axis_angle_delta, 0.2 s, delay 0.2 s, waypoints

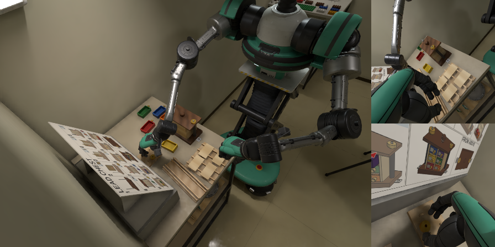R 660 -210 851, 1 0 -100, 55 -83 0, 35, tips 15 22 124, 24 72 125, 7 72 125, -10 41 66, -21 39 60. L 527 135 1019, 9 -1 -100, 21 98 0, 13, tips 15 -33 124, 24 -61 125, 7 -61 125, -10 -40 66, -21 -39 60. Base. Camera 862 297 1672, -41 -48 -78, -67 74 -9

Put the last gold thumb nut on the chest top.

right position: -0.1 -0.2 -0.6; rotation: 0.33 -0.59 -0.74 0.2; gripper: 3.6; thumb: 0.0 0.0 0.0; index: 0.0 0.0 0.0; middle: 0.0 0.1 0.0; little: 0.1 0.0 -0.1
left position: -0.1 0.0 0.0; rotation: -0.13 0.59 0.79 0.9; gripper: 1.4; thumb: 0.0 0.0 0.0; index: 0.1 -0.1 0.0; middle: 0.0 0.0 0.0; ring: 0.0 0.0 0.0; little: 0.0 0.0 0.0
base: 0.0 0.0 0.0
